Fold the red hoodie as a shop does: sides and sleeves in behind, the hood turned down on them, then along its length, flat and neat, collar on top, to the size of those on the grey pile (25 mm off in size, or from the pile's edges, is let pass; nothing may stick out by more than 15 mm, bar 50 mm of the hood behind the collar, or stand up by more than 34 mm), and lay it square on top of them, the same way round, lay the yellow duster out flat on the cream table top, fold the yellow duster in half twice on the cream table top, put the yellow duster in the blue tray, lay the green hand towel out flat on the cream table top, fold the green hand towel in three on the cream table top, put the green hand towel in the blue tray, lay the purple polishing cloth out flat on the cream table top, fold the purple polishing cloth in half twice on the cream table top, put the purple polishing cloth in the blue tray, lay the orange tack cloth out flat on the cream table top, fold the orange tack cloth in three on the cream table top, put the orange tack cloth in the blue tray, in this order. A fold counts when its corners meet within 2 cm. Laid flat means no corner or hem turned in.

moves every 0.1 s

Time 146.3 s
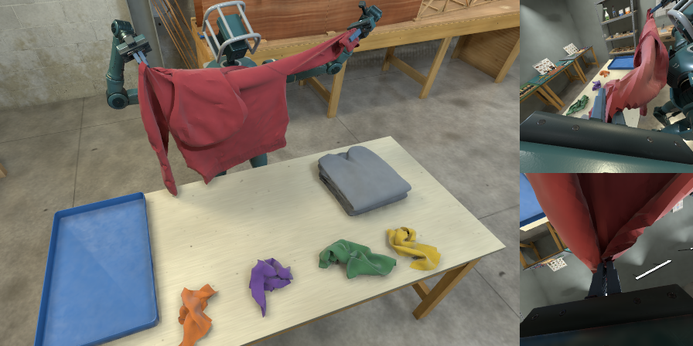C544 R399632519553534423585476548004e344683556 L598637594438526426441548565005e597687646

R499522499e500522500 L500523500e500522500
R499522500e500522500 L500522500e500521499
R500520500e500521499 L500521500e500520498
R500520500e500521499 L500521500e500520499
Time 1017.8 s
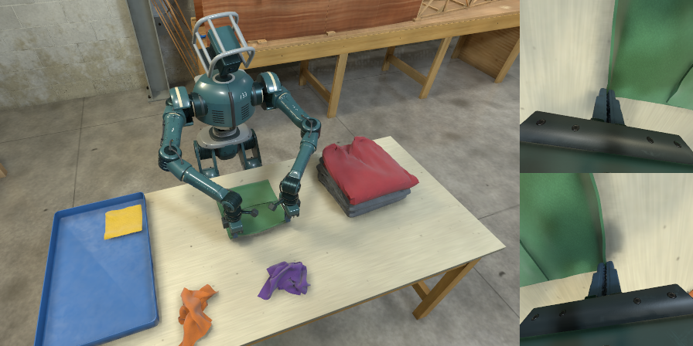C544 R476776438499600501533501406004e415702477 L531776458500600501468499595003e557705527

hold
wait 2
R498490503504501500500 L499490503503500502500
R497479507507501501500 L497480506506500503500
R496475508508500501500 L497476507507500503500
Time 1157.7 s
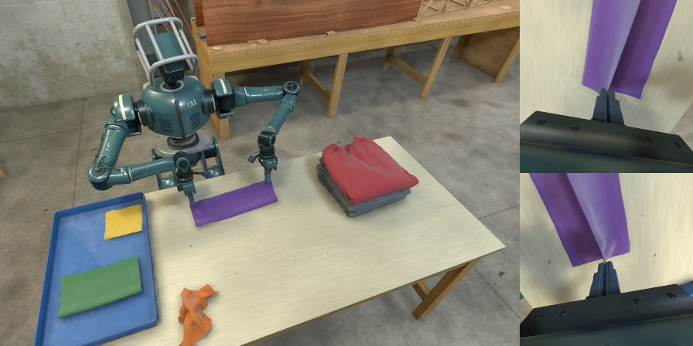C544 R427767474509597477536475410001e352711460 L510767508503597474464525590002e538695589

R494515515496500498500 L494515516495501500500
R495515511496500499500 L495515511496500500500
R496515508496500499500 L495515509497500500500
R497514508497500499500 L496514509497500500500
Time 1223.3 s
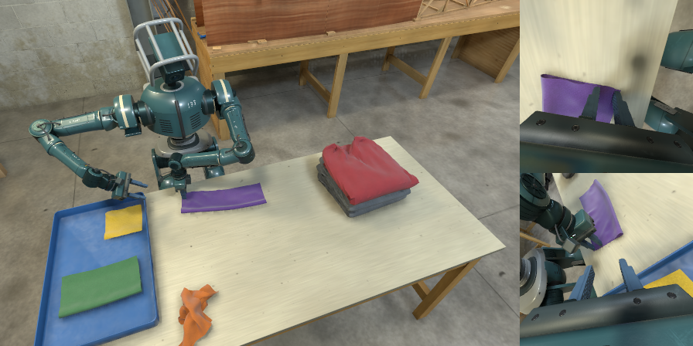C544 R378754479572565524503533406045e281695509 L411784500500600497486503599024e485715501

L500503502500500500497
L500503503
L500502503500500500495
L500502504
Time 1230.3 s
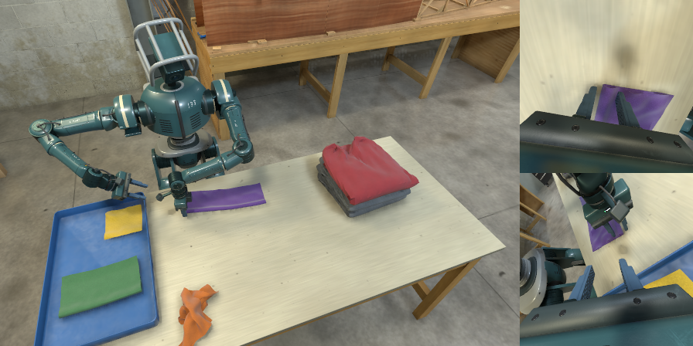C544 R378754479572565524503533406045e281695509 L416785476500600505488495599032e485714501

L500503504
L500503503501500500496
L500503504
L500502503501500500493
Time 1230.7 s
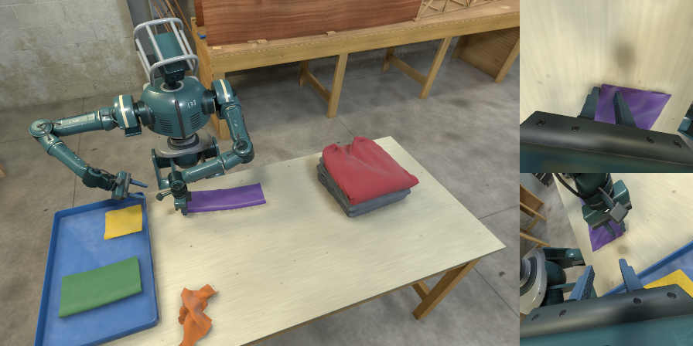C544 R378754479572565524503533405045e281695509 L416785477500600507488493599024e485714501

L500503504
L500503503501500500496
L500503504
L500503504501500500493
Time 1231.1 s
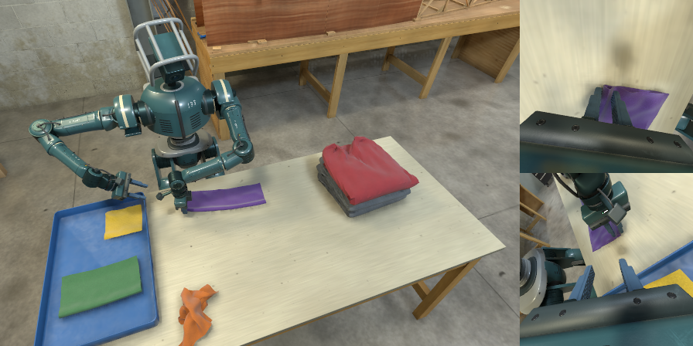C544 R378754479572565524503533405045e281695509 L416785478499600507488493599019e485714501

L500502504
L500503504501500500495
L500503503
L500503504501500500496
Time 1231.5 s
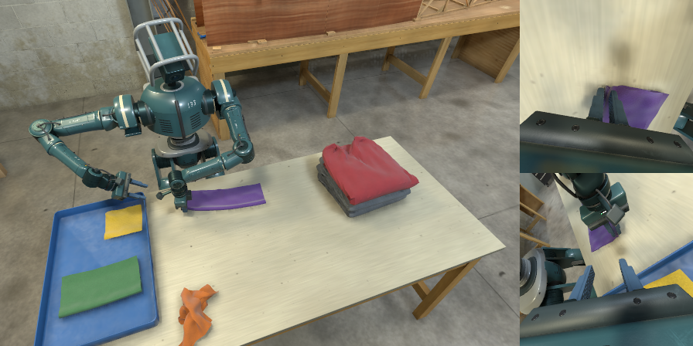C544 R378754479572565524503533405045e281695509 L415784479499600508488492599009e485714501

L500503504
L501504503
L501503503
hold
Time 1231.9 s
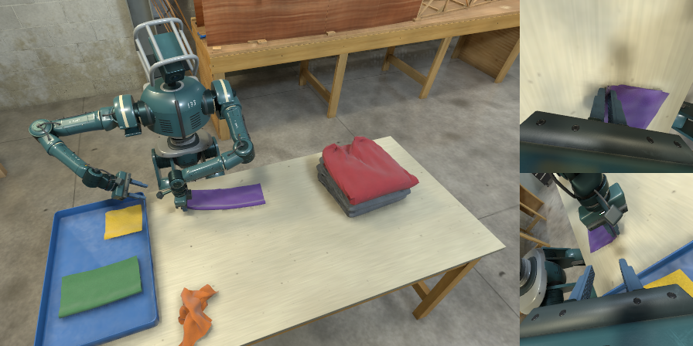C544 R378754479572565524503533405045e281695509 L415784480499600509488491599008e485714501

hold
L500502501501500500495
L500503501
hold
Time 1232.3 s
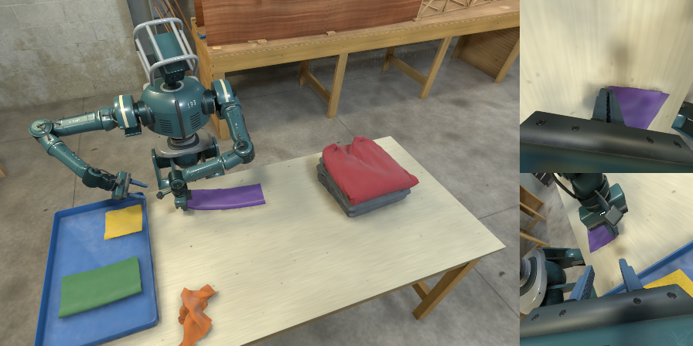C544 R378754479572565524503533405045e281695509 L415784480499600509488491599003e485714501

hold
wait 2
L500493501
L500484501
L501482498500498504500
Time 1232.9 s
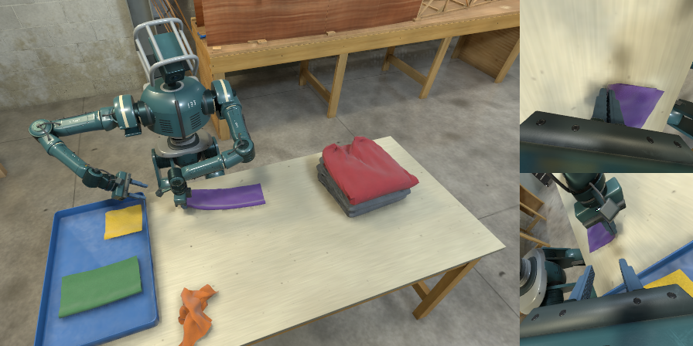C544 R378754479572565524503533406045e281695509 L415780480498600509488490599003e486713501

L502485496500496509500
L503486496501495511500
L502486496501495511500
L501486496501495511500
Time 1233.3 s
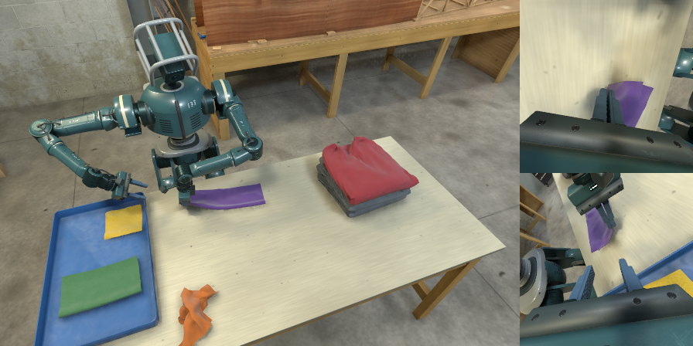C544 R378754479572565524503533406045e281695509 L416774479484598509483488598003e494712504

L501486495500495511500
L502486495500495511500
L502485497501496511500
L501485497501496511500
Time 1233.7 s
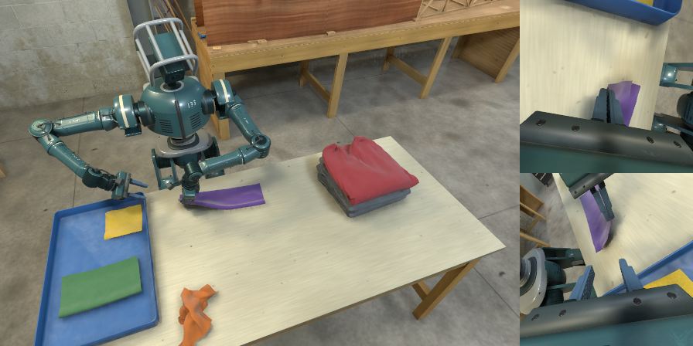C544 R378754479572565524503533406045e281695509 L417767477465593508478484596003e502714508

L501486497501495511500
L502486496501495511500
L502486496500496511500
L501491498500497507500
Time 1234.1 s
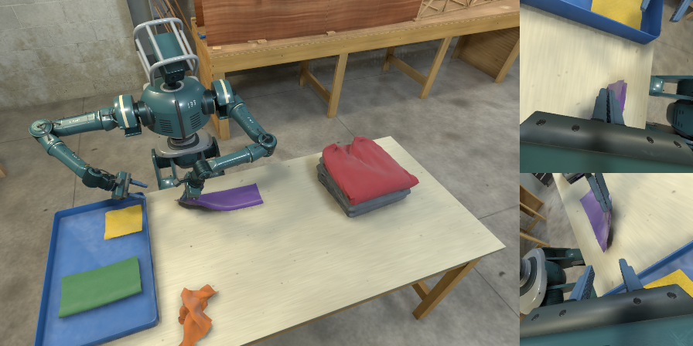C544 R378754479572565524503533406045e281695509 L418761475450586505475480595003e508716513

hold
hold
hold
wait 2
R510509506497497498471
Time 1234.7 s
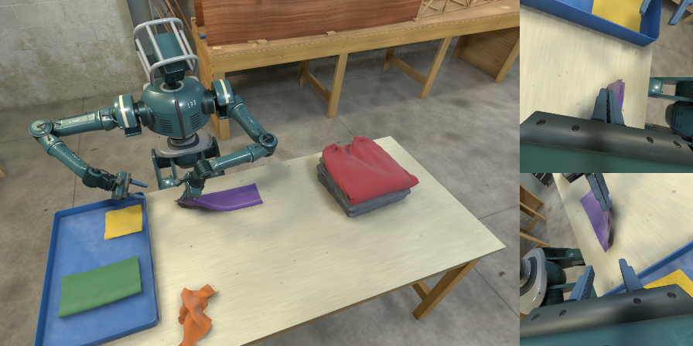C544 R378755479572565524503532405045e281695509 L418761475449586505474479594003e509716514

R519517513494495497500
R523520515493494497500
R523519514493494498500
R522519515493494498500
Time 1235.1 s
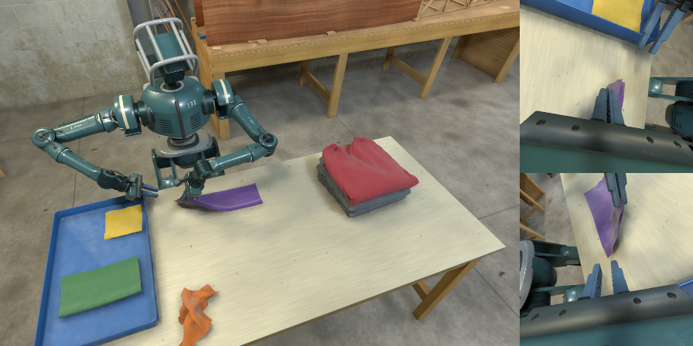C544 R388764486573564525514522403016e284701503 L418761475449586505474479594003e509716514

R522519515493494497500
R522520514493493497500
R521520513493494498500
R518518510496497499500e512515485
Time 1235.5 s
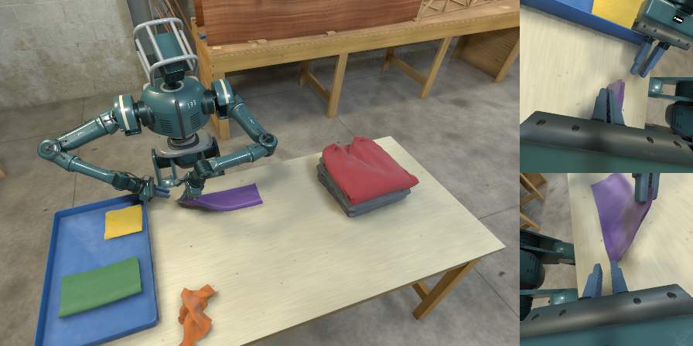C544 R397772492573564525523512403016e289710496 L418761475449586505474479594003e509716514

R516515506
R515514504
R513513504500500500500
R508508502
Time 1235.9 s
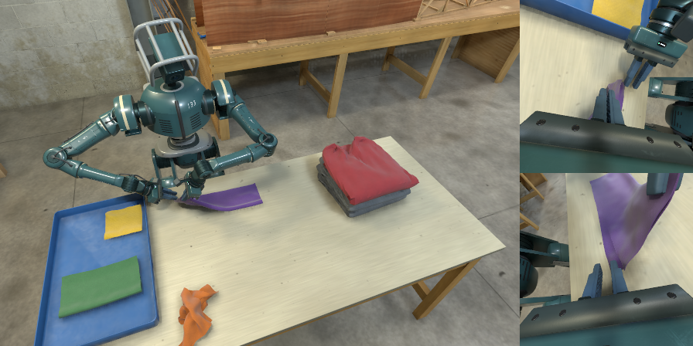C544 R404778494573563525524511403016e294716490 L418761475449586505474479594003e509716514

hold
hold
hold
R500502501
R500504503
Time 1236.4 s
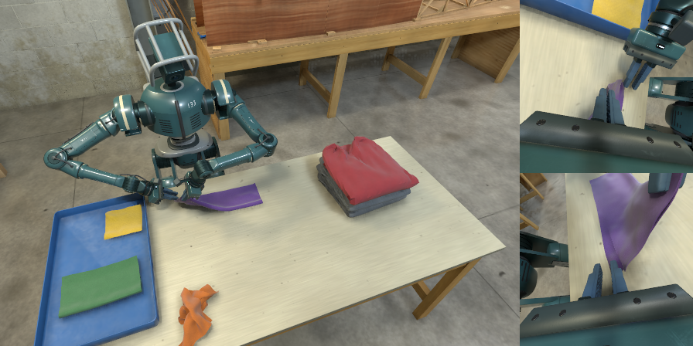C544 R404779495573563525524511403016e295716490 L418761475449586505474479594003e509716514

R500505504
R500505503499500501500
R500503502
R500500501500500500500
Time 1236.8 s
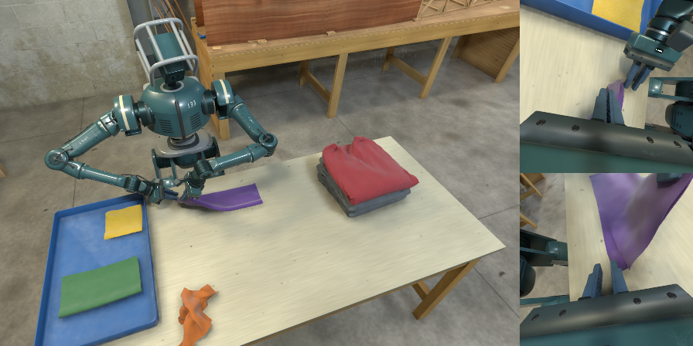C544 R404781496573564524524510403016e295717490 L418761475449586505474479594003e509716514

hold
hold
hold
R500501500
R500502500
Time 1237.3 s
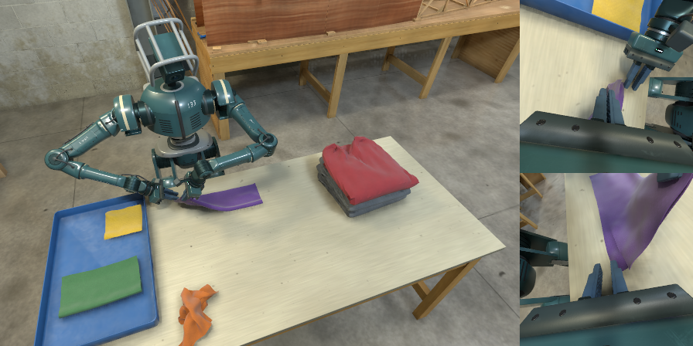C544 R404781496573564525524510403016e295717490 L418761475449586505474479594003e509716514

R500502500
hold
R500501500
R500502500
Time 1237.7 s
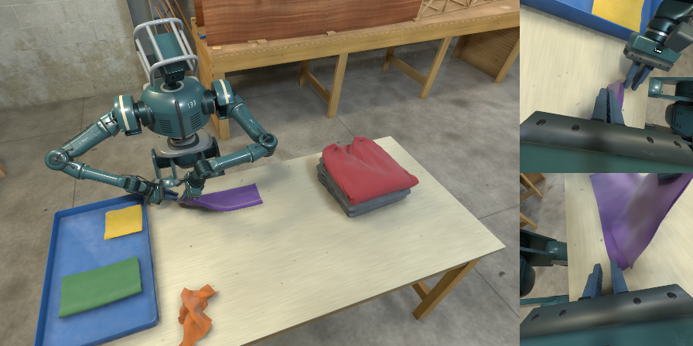C544 R404782496573564525524510403016e295718490 L418761475449586505474479594003e509716514

R500502500
R500502500
hold
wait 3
R499501500
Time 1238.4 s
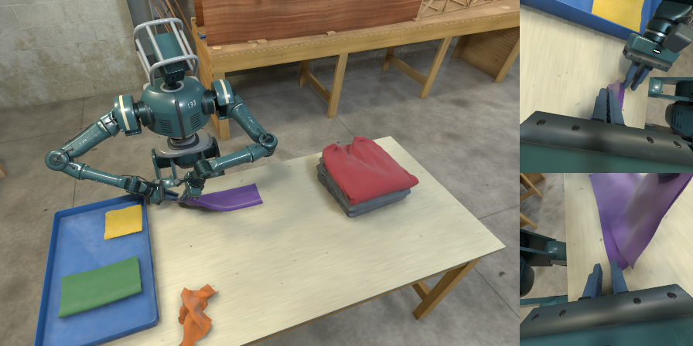C544 R404782496573564525524510403016e296718490 L418761475449586505474479594003e509716514

L499500501
R500502500 L498501504
L498502505
L499503505
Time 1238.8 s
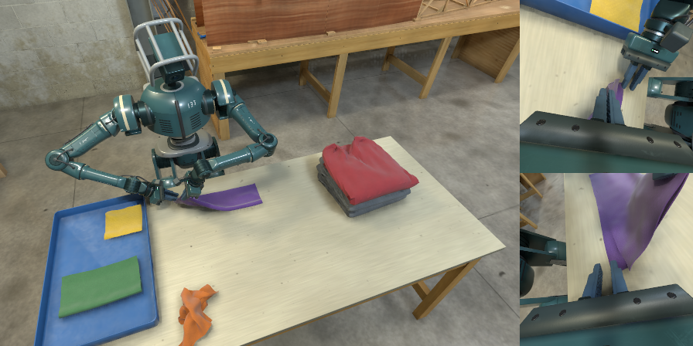C544 R404782496573564524524510403016e295718490 L417761476449586505474479594003e509716514

L498503506
L497503506
L498503505
R500501500 L498504505
